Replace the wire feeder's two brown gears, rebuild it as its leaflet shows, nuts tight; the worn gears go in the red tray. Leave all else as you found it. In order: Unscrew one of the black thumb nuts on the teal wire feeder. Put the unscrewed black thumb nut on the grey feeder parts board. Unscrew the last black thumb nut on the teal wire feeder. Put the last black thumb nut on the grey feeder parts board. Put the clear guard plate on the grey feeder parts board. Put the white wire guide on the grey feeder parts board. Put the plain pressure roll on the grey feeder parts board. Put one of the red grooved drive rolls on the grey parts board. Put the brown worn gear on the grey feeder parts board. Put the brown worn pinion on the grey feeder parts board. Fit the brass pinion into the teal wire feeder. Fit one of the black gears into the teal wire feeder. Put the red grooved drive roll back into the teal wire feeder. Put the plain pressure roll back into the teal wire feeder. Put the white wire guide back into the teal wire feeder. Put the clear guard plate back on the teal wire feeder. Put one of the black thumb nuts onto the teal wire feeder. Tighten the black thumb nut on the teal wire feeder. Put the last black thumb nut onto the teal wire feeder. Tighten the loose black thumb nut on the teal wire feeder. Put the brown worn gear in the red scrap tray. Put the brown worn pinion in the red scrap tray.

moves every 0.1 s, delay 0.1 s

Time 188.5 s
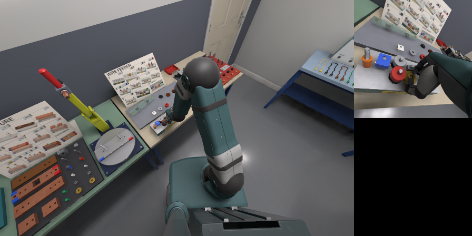C557 R484691370486599496473500596008t518531607i518562609m506545563e516555320 E498557

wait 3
R500501501t500506497i501494497
Rt499500500i500499500
Rt500498500i500502500
Rt500495502i500505500
Rt500496500
R500500500
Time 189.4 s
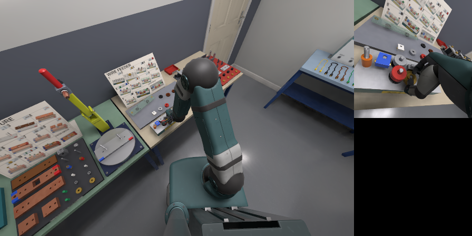C557 R484691370486599496473500596010t518528607i518563608m506545563e515556321 E498557

Ri499503501
hold
Rt500501500
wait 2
R500495500i499502501
R500489500
R500484500i500501500m500499503
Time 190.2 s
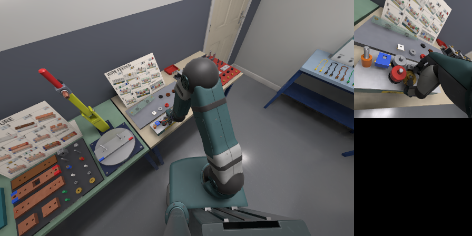C557 R484690370486599496473500596014t518527607i517567609m506545563e516554319 E498557

R500483502i500500499m500498507
R498485509t499500499i500499499m500498507
R495489518500500500500m500500507
R491493530500500499500m500500505
R488496541500499498500
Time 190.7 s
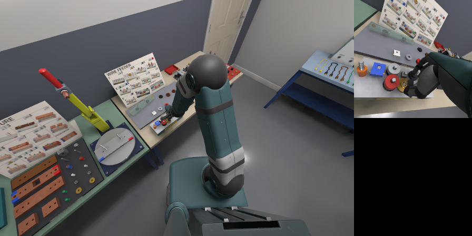C557 R483682374486599496473500596013t517527606i517567608m506543571e518551316 E498557

R486498547501498497500
R485499549
R486500550501499498500
R486500550501498498500
R486500550502498498500
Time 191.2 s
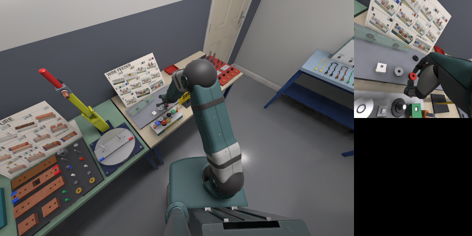C557 R475682399491599496471501596013t517527606i517567608m506543574e515560325 E498557

R486500550502498498500
R486501549
R486503547501498499500
R488509540501498498500
R491517532502498499500
